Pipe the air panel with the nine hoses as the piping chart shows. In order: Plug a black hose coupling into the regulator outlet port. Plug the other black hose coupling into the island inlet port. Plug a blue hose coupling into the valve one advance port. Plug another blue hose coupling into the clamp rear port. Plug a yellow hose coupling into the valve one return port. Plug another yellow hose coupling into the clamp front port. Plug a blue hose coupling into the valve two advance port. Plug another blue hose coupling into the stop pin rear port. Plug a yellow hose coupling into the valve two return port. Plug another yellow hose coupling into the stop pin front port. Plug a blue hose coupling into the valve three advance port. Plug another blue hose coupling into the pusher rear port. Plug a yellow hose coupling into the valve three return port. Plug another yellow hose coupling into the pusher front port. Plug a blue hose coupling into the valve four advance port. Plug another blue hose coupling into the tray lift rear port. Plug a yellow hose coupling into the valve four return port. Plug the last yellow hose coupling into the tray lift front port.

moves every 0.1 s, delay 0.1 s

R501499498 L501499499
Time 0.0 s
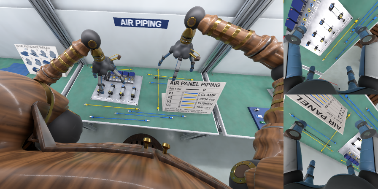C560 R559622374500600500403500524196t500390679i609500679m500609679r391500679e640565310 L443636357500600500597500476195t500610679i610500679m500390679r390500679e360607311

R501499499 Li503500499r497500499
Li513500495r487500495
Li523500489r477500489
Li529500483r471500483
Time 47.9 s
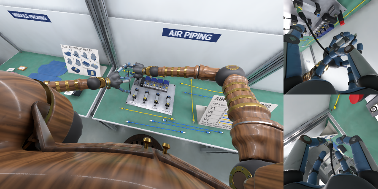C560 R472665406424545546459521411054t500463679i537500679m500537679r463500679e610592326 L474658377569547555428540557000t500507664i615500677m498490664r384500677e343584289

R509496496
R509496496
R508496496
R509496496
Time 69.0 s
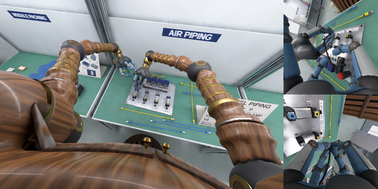C561 R492678369462567436429435473010t500485677i515500677m500514677r485500677e577592334 L478669398556546431418519446023t500520663i646500658m500477663r357500660e411583359

R506500513515499497500 L486482513501501500500m499503500
R507499517517498497500t500510495i484500491m500486492r516500491e508480503 L482477514502501500500r496500496
R508497520518499496500 L479475509504502500500m501501499
R508496522519499496500 L476476501506504501500
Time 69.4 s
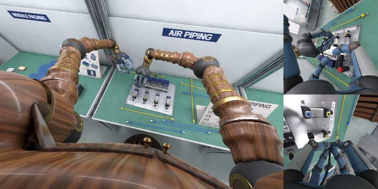C561 R494679377466581452427445458009t500485677i515500678m500514677r485501677e582583335 L471661404556548432418521447020t500520663i646500658m499480663r357500660e410579359

R508495524519499497500t500511494i482500490m500485491r518499490 L474477490508506501500
R509494526519499497500e507480501 L472479482511507501500
R510497526519499497500t500513493i479500488m500482489r520499488e504481502 L471482474513508502500
R509502524518499496500t500512493i481500488m500483490r519499488 L471484470514509502500
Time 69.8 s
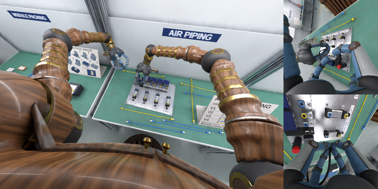C561 R497678389471593477426463444009t500485677i515500678m500514677r485501678e587574335 L459652400549558435413526458020t500520663i646500657m500480663r357500660e394562353

R508509521516499497500t500514492i478500486m500480488r522499487 L472484476515509502500
R507515519515499497500t500515491i476500484m500478486r524499485 L474484486516509502500
R506521514513500498500 L476483499516510502500
R505523509510500499500e495507501 L478482511515510502500
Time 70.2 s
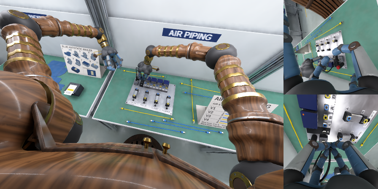C560 R500682399476597496426479436009t500485678i514500678m500514677r485502678e588572336 L447647392539572443408530475020t500520663i646500657m500480663r357500660e384547346

R504522505507500499500 L481481523515510502500
R502517502i477500485m500480487r522498486 L482481533515510502500
R501512499t500510494i483500490m500486491r517498490 L483480537516509502500
R501507499501500500500 L483480537516509502500
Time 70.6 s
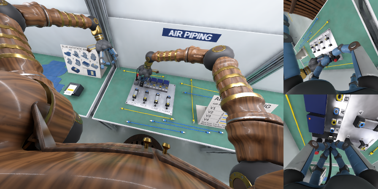C560 R501692403477597506426486434009t500485678i514500678m500514677r486501678e587576336 L436639405528586458405531499020t500520663i646500657m500480663r357500660e383536342

R501503498 L484482532514508502500
L487485527512507501500
L491489520509505501500
R500499499 L494492514507504501500
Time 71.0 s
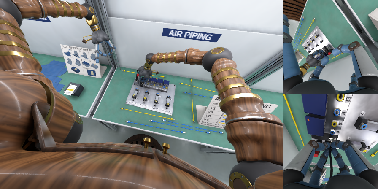C560 R502694403477597506426487434009t500485678i515500678m500514677r485501678e587576336 L429632419523594473405528516020t500520663i646500657m500480663r357500660e384533342

L497495507
L499497501502500501500
hold
L501499498
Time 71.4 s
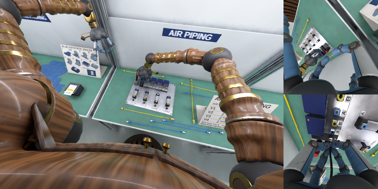C561 R501694403477597506426487434009t500485678i515500678m500514677r485501678e587576335 L428631422521595477405526520020t500520663i646500657m500480663r357500660e384532341

hold
hold
R501500499500500498500t500513492i480500487m500482489r520499488
R500502499499500496500t500515491i476500485m500479487r523499485
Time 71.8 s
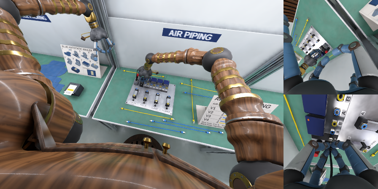C560 R502694403477597506426487434009t500485678i515500678m500514677r485501678e587576336 L428631422521595477405525520020t500520663i646500657m500480663r357500660e384532342

R500502500498500496500t500516491i475500484m500478486r524498485
R501502500499500496500
R501503499500501497500
R501505498
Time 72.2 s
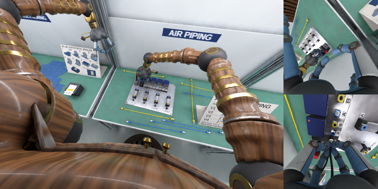C561 R501695403483598505425490434008t500486678i514500678m500513677r486502677e582577336 L428631422521595477405525520020t500520663i646500657m500480663r357500660e384532341

R501506499500500500500t500515491i476500485m500479487
R501505499i477500485m500480487r522498486
Rt500516490i476500484m500478486r524498485
Rt500518489i473500482m500476484r526498483
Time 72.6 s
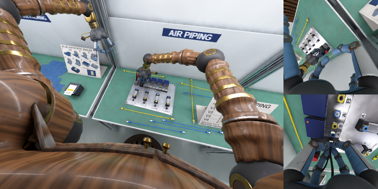C560 R502697403484599504425490435008t500486678i514500678m500513677r486502677e581578336 L428631422521595477405525520020t500520663i646500657m500480663r357500660e384532342

Rt500520487i470500479m500473481r529498480
Rt500520486i469500477m500472480r530498478
R500502498t500523484i466500474m500469477r533498475
R500506498t500524483i464500472m500466474r536498473e491506501
R500511498t500524483i463501472r536497473
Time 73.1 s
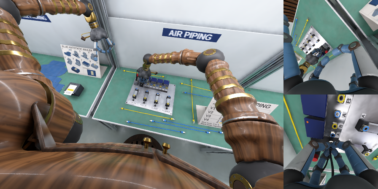C560 R502698403484599505425490435008t500486677i514500678m500513676r486502677e580578337 L428631423521595477405525520020t500520663i646500657m500480663r357500660e384532342

R500514498
R500517498t500524483i463500471r536498472
R500515498
hold
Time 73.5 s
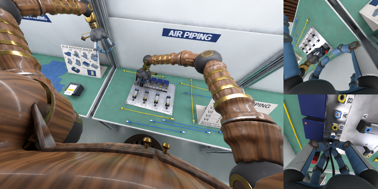C560 R502700404483598505425491435007t500487677i514500677m500514676r486503677e579581337 L428631423521595477405525520020t500520663i646500657m500480663r357500660e384533343

R500508498
R500503498
R500502498
hold
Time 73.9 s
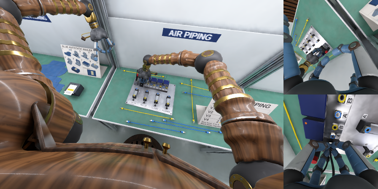C560 R502700404484599504425491435007t500487677i514500677m500514676r486503677e580580337 L428631423521595477405525520020t500520663i646500657m500480663r357500660e384533342

hold
hold
hold
L501499499
L503500499501500499500
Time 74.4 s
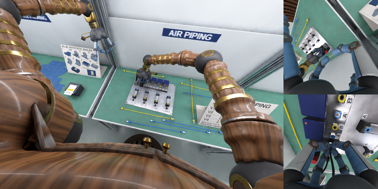C560 R502700404484599505425491435007t500487677i514500677m500513676r486503677e580580337 L428631423521595477405525520020t500520663i646500657m500480663r357500660e384532342

L505501500501501497500
L507502500502501496500e502506504
L509503500503501496500e501504502
L512503501504502495500e499506501
